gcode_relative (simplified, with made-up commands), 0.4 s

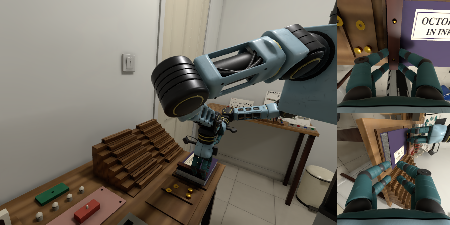R 407 32 90, -25 85 -47, -13 45 88, 12, tips 18 -14 131, 19 14 131, -19 14 131, -19 -14 131. L 267 240 57, 0 0 -100, 43 -90 0, 16, tips 19 16 130, 19 -16 130, -19 -16 130, -19 16 130. Base. Camera -101 684 454, 78 -56 -28, -56 -83 8

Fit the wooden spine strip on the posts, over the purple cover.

T1 G91 G1 X0.0 Y0.0 Z0.0 A0.0 B0.0 C0.0 S12.4
T2 G91 G1 X0.1 Y-0.2 Z0.2 A0.0 B0.0 C0.0 S1.3
